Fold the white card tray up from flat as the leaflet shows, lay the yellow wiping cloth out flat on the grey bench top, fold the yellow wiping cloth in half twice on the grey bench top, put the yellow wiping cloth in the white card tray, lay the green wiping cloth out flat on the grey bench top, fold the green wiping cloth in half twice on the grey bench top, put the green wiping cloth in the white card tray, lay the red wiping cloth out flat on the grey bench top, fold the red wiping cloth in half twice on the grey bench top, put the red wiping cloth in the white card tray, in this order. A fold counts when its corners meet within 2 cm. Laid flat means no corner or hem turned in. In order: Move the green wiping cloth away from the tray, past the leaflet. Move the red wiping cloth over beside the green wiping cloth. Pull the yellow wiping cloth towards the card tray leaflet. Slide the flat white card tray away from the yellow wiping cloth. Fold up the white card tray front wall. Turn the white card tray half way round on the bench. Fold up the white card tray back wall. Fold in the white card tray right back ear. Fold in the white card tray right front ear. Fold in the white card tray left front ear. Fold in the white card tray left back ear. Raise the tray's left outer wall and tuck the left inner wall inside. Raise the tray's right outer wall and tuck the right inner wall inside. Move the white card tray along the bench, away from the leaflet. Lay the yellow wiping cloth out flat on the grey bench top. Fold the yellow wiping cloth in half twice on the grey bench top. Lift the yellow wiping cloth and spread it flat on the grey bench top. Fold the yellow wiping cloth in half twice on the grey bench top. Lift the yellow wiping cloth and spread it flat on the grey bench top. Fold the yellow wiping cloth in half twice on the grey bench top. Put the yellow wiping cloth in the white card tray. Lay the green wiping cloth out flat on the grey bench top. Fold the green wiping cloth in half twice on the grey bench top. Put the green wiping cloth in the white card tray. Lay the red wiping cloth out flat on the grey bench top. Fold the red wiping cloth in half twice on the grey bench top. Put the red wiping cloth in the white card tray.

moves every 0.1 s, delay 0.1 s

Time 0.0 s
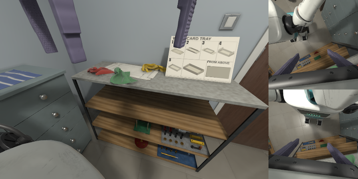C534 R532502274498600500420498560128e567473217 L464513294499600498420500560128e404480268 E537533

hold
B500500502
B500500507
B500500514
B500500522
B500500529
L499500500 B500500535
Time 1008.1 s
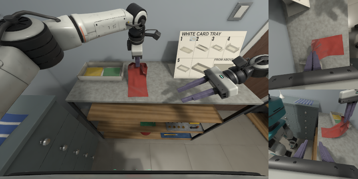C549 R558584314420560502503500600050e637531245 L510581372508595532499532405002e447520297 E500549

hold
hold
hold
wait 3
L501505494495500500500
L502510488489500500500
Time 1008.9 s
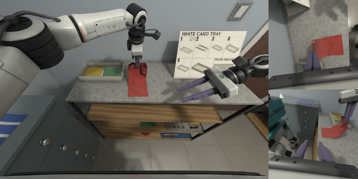C549 R558584314420560502503500600050e637531245 L510581372508595531499531405002e447520297 E500549

L502512485487500500500
L501512483488500501500
L500511482488500501500
L499511483488500500500
L499514482489500500500
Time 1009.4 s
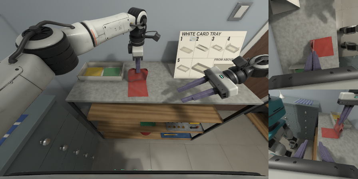C549 R558584314420560502503500600050e637531245 L510588364507599510499511401002e455524297 E500549

L499516481490500500500
L500517479490500500500
L500517479490500500500
L500511487493500501500
hold
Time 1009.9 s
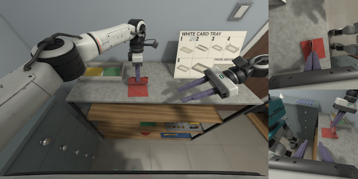C549 R558584314420560502503500600050e637531245 L510597353508599490499490401002e457529297 E500549

hold
hold
hold
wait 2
L500502496502500500500
L500505491503500500500
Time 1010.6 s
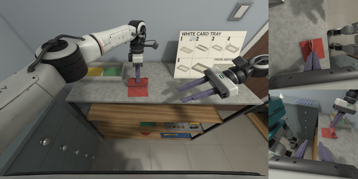C549 R558584314420560502503500600050e637531245 L510598352507599489499489401002e459530297 E500549

L500507489503500499500
L500508490503500499500
L500508491504500500500
L500507490506500500500e480495501
L500507491507500500500
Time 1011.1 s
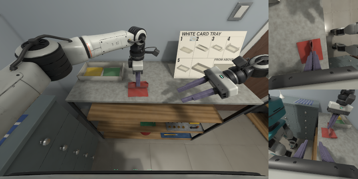C549 R558584314420560502503500600050e637531245 L510602347507600497499497400002e447530299 E500549

L500507492506500500500
hold
hold
L500500500500500499500
hold
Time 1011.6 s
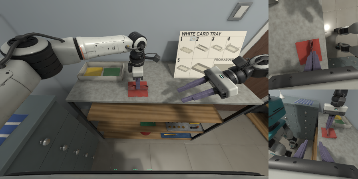C549 R558584314420560502503500600050e637531245 L510603344507600504499504400002e441529299 E500549

hold
L500502499506500501500
L501504497512500501500
L501505496514500500500
L500504497513500499500
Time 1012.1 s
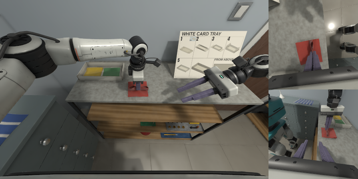C549 R558584314420560502503500600050e637531245 L511604344507598516499516401002e437528298 E500549

L500505498513500499500
L499505498514500500500
L500504497514500500500
L500503497513500500500
L499504497513500500500
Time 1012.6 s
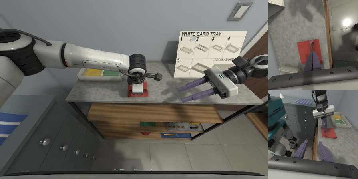C549 R558584314420560502503500600050e637531245 L510606342508591541499541409002e433525298 E500549

L499504497514500500500
L500503497514500500500
L501503497512500500500
L500502499508500500500
hold
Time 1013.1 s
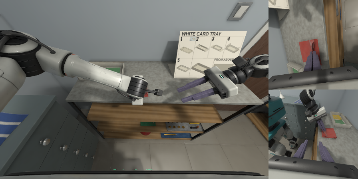C549 R558584314420560502503500600050e637531245 L510607341508579561499561421002e434526298 E500549

L500500500
hold
hold
L500498498500500500514
L500497497500500500524
L500496496
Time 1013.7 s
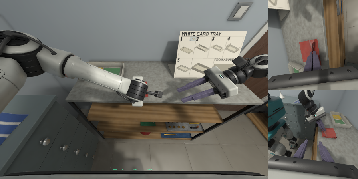C549 R558584314420560502503500600050e637531245 L510606340508578562499562422002e434526298 E500549

L500496496
L500496495
L500497494501500500508
L500497493502500500500
L500496493
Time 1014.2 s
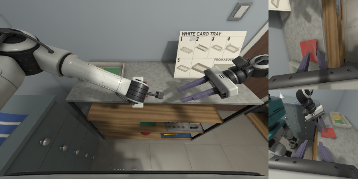C549 R558584314420560502503500600050e637531245 L510604338508577563499563423031e434525298 E500549

L500495492501500500500
L499495491502500500505
L499495490504500500500
L500494489505500500500
L500493488506500500500e510494500
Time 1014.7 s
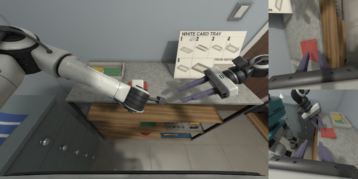C549 R558584314420560502503500600050e637531245 L510601333508574567499567426036e435524298 E500549

L500492487506500500504
L500491485506500500500
L499492485506499500500
L500495491
L500499497501500501500
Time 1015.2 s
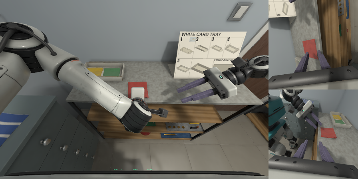C549 R558584314420560502503500600050e637531245 L510597325508566575499575434040e440522298 E500549

L500500500
hold
L500499502499500500487
L500496514495500500500
L499492527490500500473
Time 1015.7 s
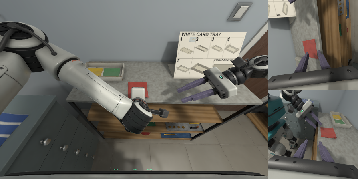C549 R558584314420560502503500600050e637531245 L510597326508567574498574433040e440522298 E500549

L499490532488500500500
L499492530488500500463
L499496528488500500500
L499499528488500499500
L500502530487500499500
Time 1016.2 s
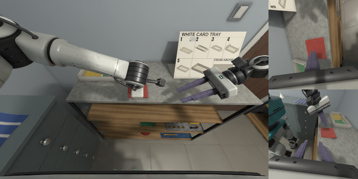C549 R558584314420560502503500600050e637531245 L509594342507582557499557418000e431519297 E500549

L500504531487500500500
L501506531488501500500
L501508529488501500500
L501510526488500500500
L501510520489500500500
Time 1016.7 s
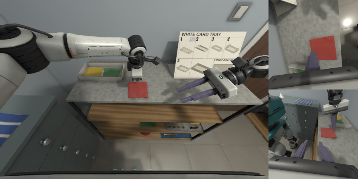C549 R558584314420560502503500600050e637531245 L510598358508593535499535406000e435524298 E500549

L500510514493500500500
L499510509
L499511506
L499512505
L500512505
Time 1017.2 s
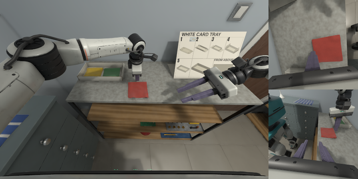C549 R558584314420560502503500600050e637531245 L510604364508596526499527404000e443529299 E500549

L500511505
L500509505
L500508504
L500507504
L500506504
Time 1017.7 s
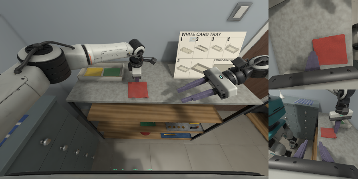C549 R558584314420560502503500600050e637531245 L510610367508596527499527404000e445533299 E500549

L500505504
L500504503
hold
hold
hold
L500500500
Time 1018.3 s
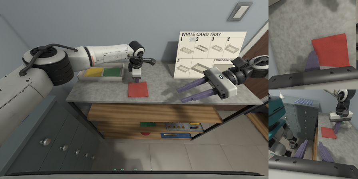C549 R558584314420560502503500600050e637531245 L510612368508596527499527404000e446535299 E500549

L500498501
L501494501501500500500
L502490501
L501489501501500500500
L501488501502500500500
L500487501502500500500
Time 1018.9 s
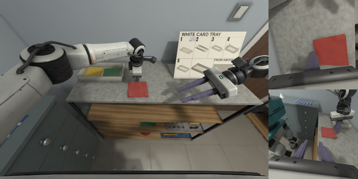C549 R558584314420560502503500600050e637531245 L510608369508596528499528404000e446533299 E500549

L500486499504500500520
L500484495508500500500
L499481489511500500540
L500478481512500500500
L500480477512500500526
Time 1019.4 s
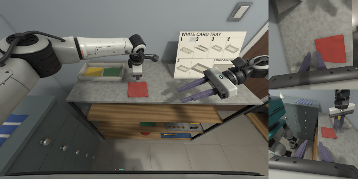C549 R558584314420560502503500600050e637531245 L510599366508592540499540408034e440526298 E500549

L500484475512500500500
L499490475510500500514
L499497475508500500500
L500501474506500500514e498493498
L501503472505500500500
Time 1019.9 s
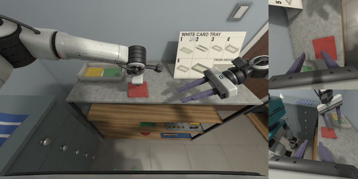C549 R558584314420560502503500600050e637531245 L510591353508581558499558419073e432518297 E500549

L501505471506500500514
L500506472506500501500
L500508475506500501513
L500509480506500500500
L500513486505500500503
